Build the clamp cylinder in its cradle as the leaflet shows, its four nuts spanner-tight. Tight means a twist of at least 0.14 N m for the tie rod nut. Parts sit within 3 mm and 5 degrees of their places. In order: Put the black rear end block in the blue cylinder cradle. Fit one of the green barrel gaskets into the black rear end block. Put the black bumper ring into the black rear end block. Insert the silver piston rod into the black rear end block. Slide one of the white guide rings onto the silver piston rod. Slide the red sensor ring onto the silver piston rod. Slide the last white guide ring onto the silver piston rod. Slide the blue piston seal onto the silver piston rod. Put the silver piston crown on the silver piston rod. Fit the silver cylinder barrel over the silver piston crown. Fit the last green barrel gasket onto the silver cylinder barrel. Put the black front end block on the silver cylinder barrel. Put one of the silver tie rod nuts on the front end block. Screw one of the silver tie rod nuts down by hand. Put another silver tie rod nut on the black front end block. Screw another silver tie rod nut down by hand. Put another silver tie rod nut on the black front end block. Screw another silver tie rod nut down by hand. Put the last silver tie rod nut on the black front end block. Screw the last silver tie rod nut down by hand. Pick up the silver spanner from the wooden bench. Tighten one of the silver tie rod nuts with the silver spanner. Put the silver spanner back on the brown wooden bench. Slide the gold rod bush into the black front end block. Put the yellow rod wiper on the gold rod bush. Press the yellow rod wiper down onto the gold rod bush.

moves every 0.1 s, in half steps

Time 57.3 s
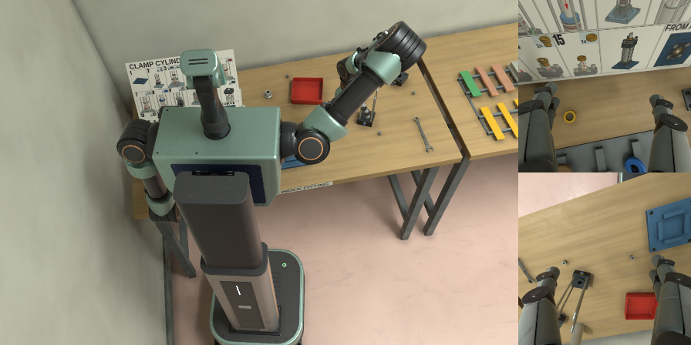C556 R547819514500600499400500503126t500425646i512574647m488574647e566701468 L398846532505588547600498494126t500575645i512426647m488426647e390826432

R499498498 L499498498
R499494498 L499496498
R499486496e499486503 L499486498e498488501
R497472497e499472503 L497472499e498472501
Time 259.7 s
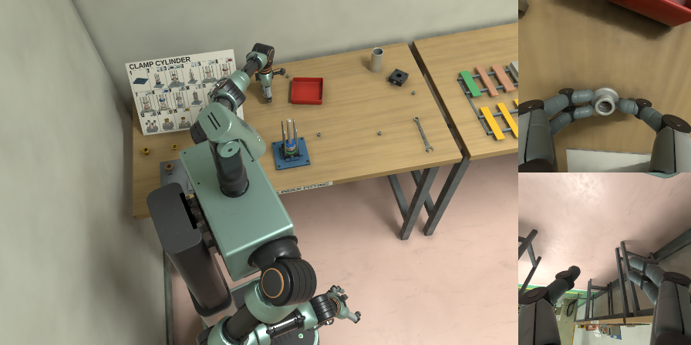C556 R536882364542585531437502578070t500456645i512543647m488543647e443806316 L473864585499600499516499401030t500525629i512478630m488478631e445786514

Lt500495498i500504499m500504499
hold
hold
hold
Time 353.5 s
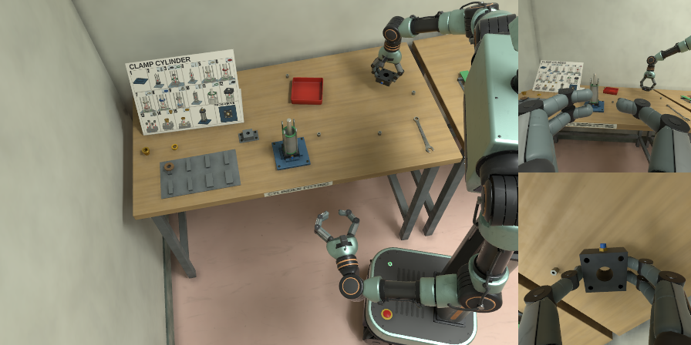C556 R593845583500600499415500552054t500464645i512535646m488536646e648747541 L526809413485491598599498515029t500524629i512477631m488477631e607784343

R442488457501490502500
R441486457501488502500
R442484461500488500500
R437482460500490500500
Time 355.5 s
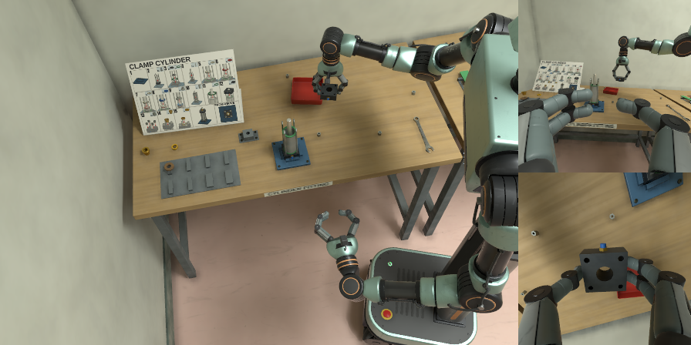C556 R534820547500600499401500515054t500464645i512535646m488536646e609769521 L526809413485491598599498515029t500524629i512477631m488477631e607784343

R446462462500490500500
R448460461500488500500
R450458465500488500500
R451460464500490500500
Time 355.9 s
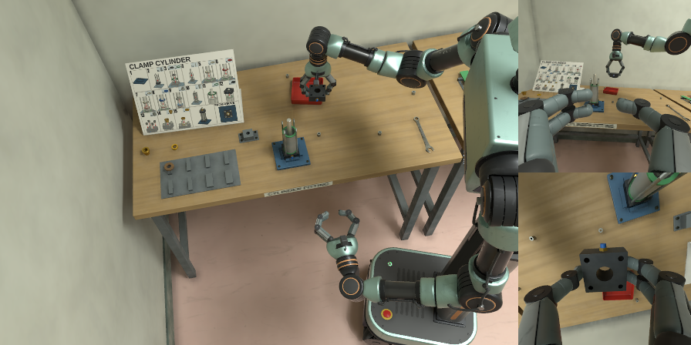C556 R521812538500600499400500506054t500464645i512535646m488536646e597768515 L526809413485491598599498515029t500524629i512477631m488477631e607784343

R450458460501490502500
R451458462501488502500
R453460463500488500500
R455464461500490500500
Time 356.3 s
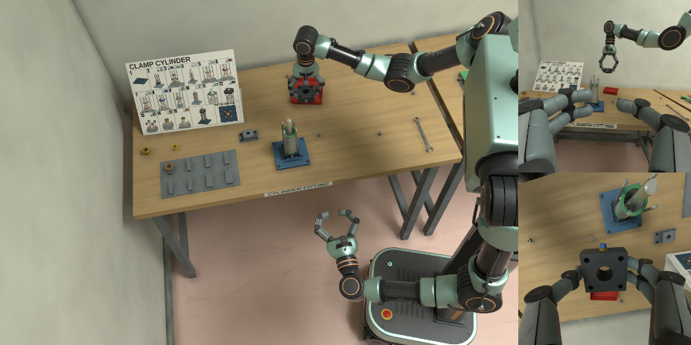C556 R511804531500600499400500498054t500464645i512535646m488536646e586765509 L526809413485491598599498515029t500524629i512477631m488477631e608784343

R452470453500488500500
R457478445500488500500
R466484438500488500500
R473490435501490502500
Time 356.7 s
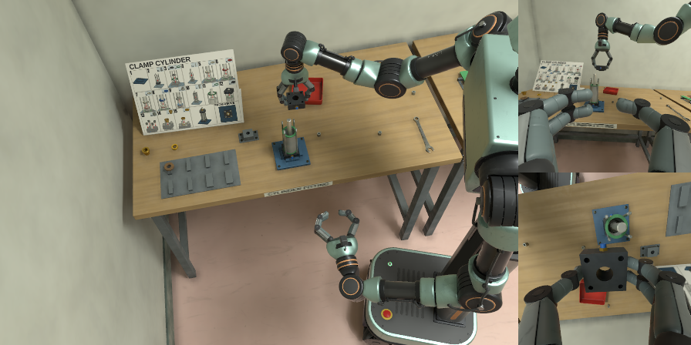C556 R502801519500600499401500489054t500464645i512535646m488536646e577762501 L526809413485491598599498515029t500524629i512477631m488477631e608784343

R476492438501490502500
R481494445500490500500
R484496455500492500500
R487496464500494500500
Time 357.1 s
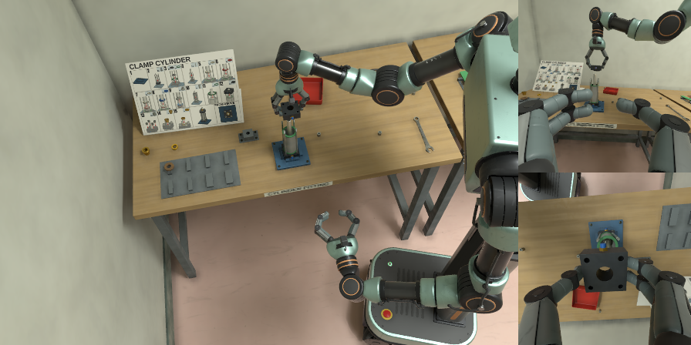C556 R497800509500600499401500483054t500464645i512535646m488536646e573761493 L526809413485491598599498515029t500524629i512477631m488477631e608784343

R493496475
R497496486
hold
hold
hold
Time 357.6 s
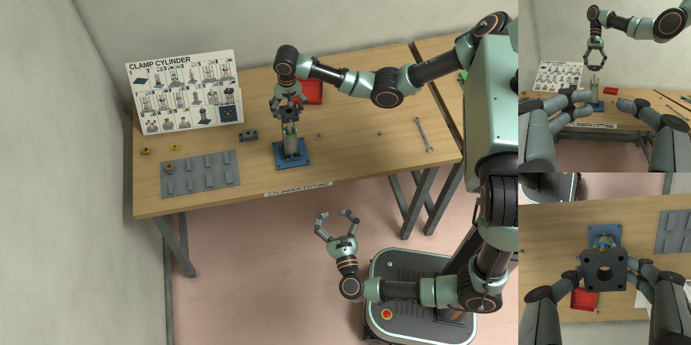C556 R496800506500600499402500482054t500464645i512535646m488536646e571760490 L526809413485491598599498515029t500524629i512477631m488477631e608784343

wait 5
R504498501
hold
hold
R503496501
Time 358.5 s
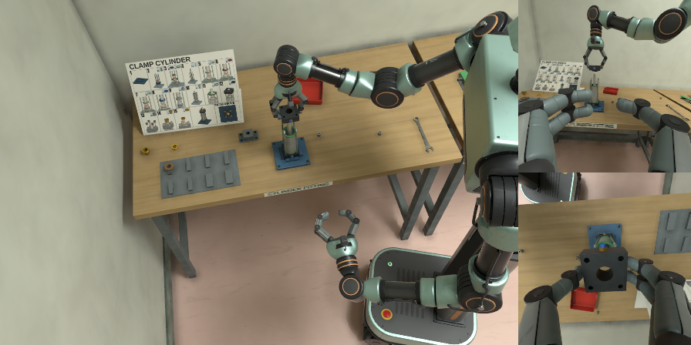C556 R496801506500600499402500482054t500464645i512535646m488536646e572760490 L526809413485491598599498515029t500524629i512477631m488477631e608784343

hold
hold
hold
R501498497500498500500
R501502497
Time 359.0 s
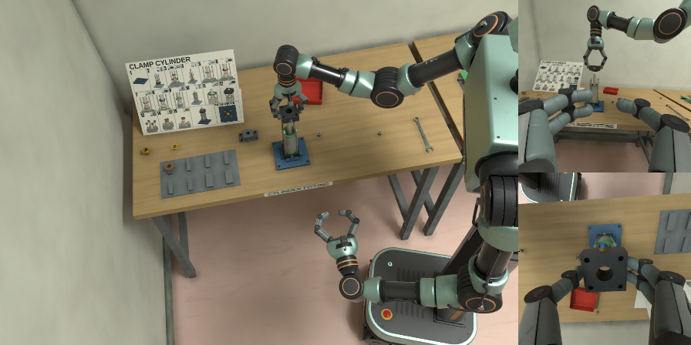C556 R496801506500600499402500481054t500464645i512535646m488536646e572760490 L526809413485491598599498515029t500524629i512477631m488477631e608784343

R501504497
R502506499
R503508501
R503508501500498500500
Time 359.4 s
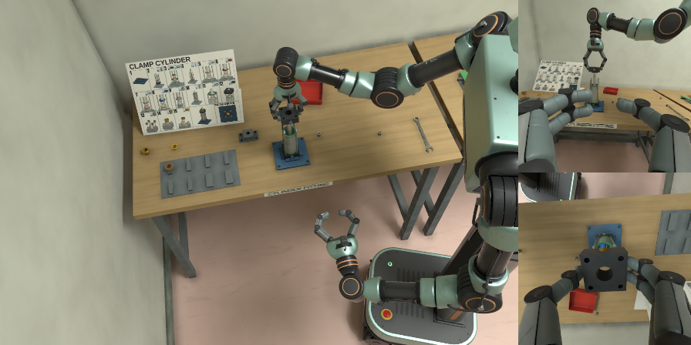C556 R496803506500600499402500481054t500464645i512535646m488536646e572760490 L526809413485491598599498515029t500524629i512477631m488477631e608784343

R503508501
R502506499
R504506501
R504506499
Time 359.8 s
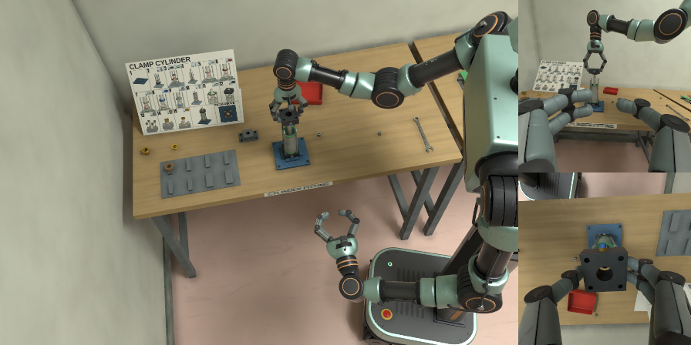C556 R496805507500600499402500480054t500464645i512535646m488536646e572761490 L526809413485491598599498515029t500524629i512477631m488477631e608784343

R502508499
R502506499
R502506499
R502506499
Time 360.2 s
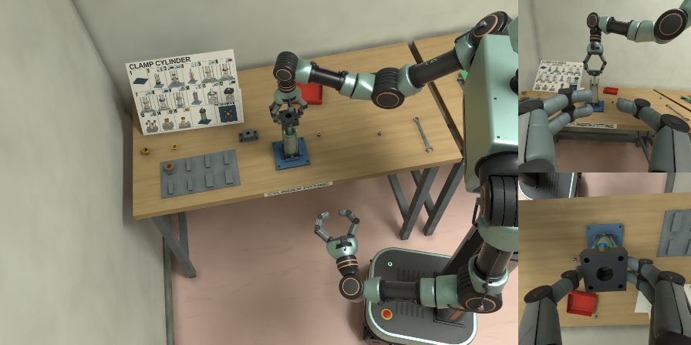C556 R496808507500600499402500480054t500464645i512535646m488536646e572761490 L526809413485491598599498515029t500524629i512477631m488477631e608784343

R502508499
R504508501
R504508501
R504508501
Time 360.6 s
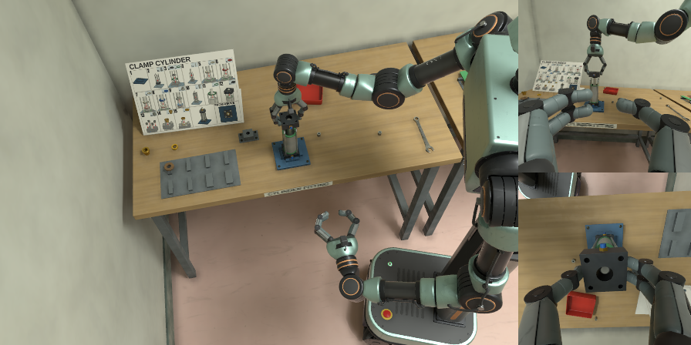C556 R496810507500600499402500480054t500464645i512535646m488536646e573761490 L526809413485491598599498515029t500524629i512477631m488477631e608784343

R504506499
R503506497
R501504497
R501502497
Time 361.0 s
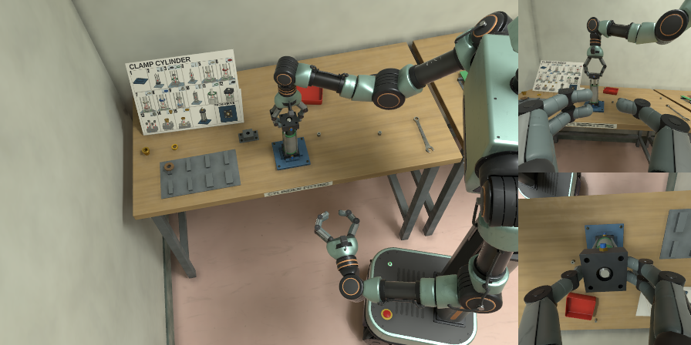C556 R496812507501600499402500480054t500464645i512535646m488536646e573762490 L526809413485491598599498515029t500524629i512477631m488477631e608784343

R502500499
hold
hold
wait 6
R502498499
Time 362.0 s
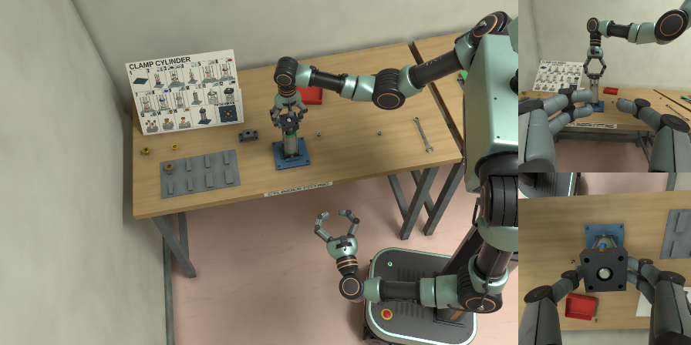C556 R496812507500600499402500480054t500464645i512535646m488536646e573762490 L526809413485491598599498515029t500524629i512477631m488477631e608784343

hold
R502498499501502502500
R502500499
hold
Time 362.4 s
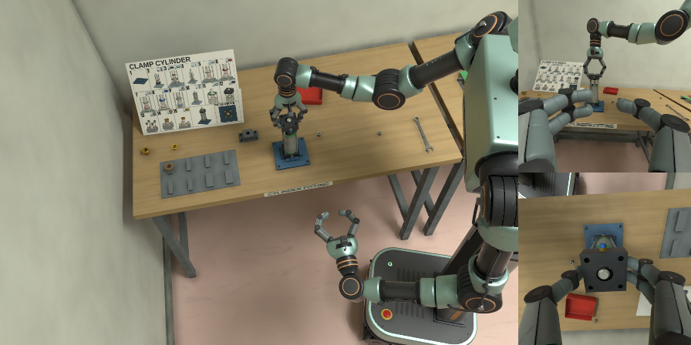C556 R496813507500600499402500481054t500464645i512535646m488536646e573762490 L526809413485491598599498515029t500524629i512477631m488477631e608784343

R504500499
R504500499
hold
R503500501
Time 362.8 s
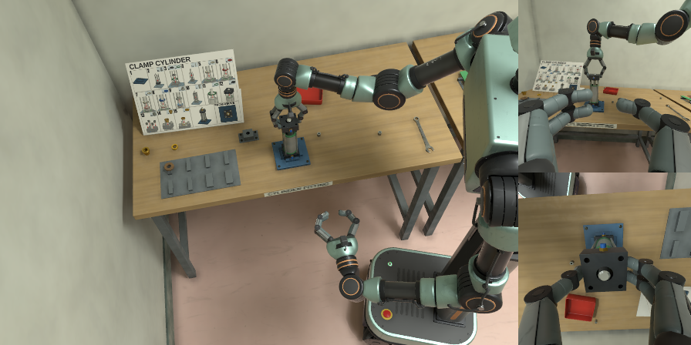C556 R496813506500600499402500481054t500464645i512535646m488536646e573762490 L526809413485491598599498515029t500524629i512477631m488477631e608784343

R502502499
hold
R502498499
R502498499
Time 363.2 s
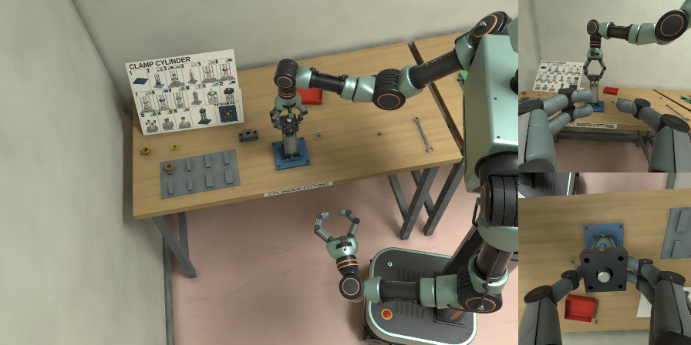C556 R496814506500600499402500481054t500464645i512535646m488536646e573762490 L526809413485491598599498515029t500524629i512477631m488477631e608784343

hold
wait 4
R502498499
R502500499
R502504499
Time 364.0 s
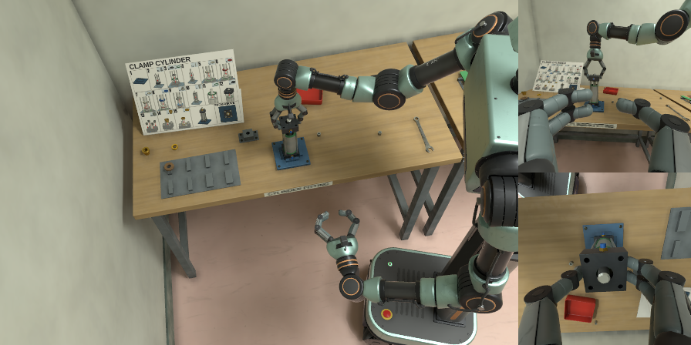C556 R496815506500600499402500481054t500464645i512535646m488535646e573762490 L526809413485491598599498515029t500524629i512477631m488477631e608784343

R502506499
R502506499
R503504501
R503504501
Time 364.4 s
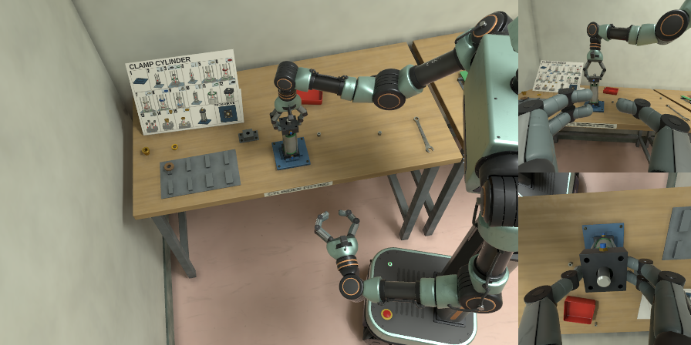C556 R496817507500600499402500481054t500464645i512535646m488535646e573762490 L526809413485491598599498515029t500524629i512477631m488477631e608784343

R503504501
R502504499
R502504499
R501504497
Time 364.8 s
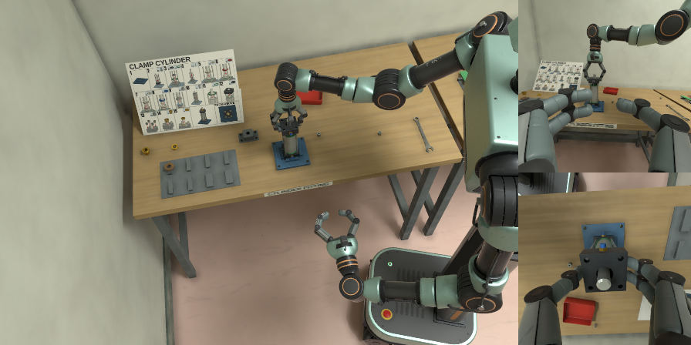C556 R496819507500600499402500481054t500464645i512535646m488535646e573762490 L526809413485491598599498515029t500524629i512477631m488477631e608784343

R501504497
R502502499
R503500501
hold
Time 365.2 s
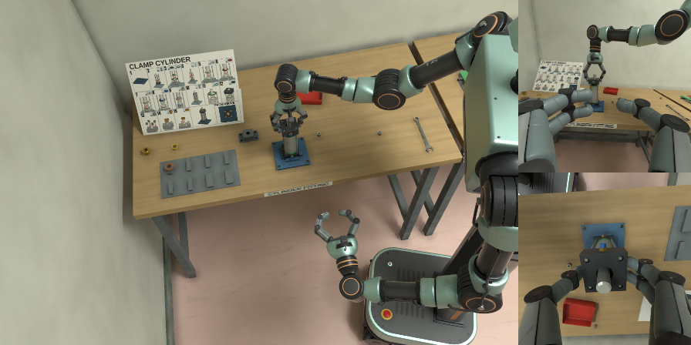C556 R496820507500600499402500481054t500464645i512535646m488535646e573762490 L526809413485491598599498515029t500524629i512477631m488477631e608784343

hold
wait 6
R502498499
R502500499
hold
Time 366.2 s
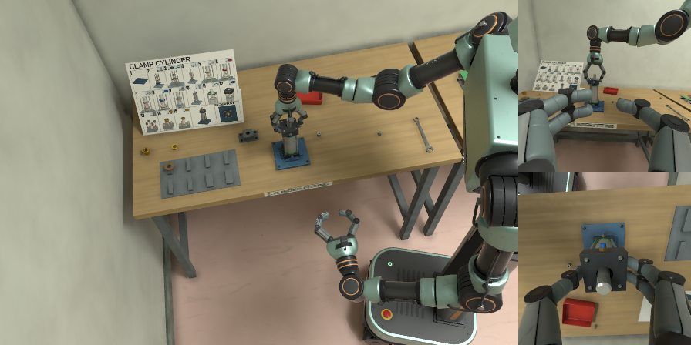C556 R496820507500600499402500481054t500464645i512535646m488535646e573762490 L526809413485491598599498515029t500524629i512477631m488477631e608784343

R504498499
R504500499
R504502499
R504500499
